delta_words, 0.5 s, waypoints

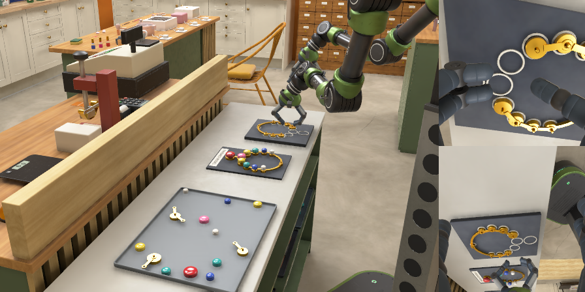R 391 615 2106, -8 97 -25, 95 0 -32, 126, tips 0 -75 146, 12 74 147, -12 74 147. L 287 725 1839, 2 100 -1, -97 2 25, 34, tips 0 26 129, 12 -25 130, -12 -25 130. Base. Camera 1608, 0 41 91, 100 0 0

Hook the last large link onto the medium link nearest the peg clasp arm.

R right 0 L left 67 up 1 near 185 ccw 22 tipleft 1 open 1t500500500i500500500m500499500 B500500500
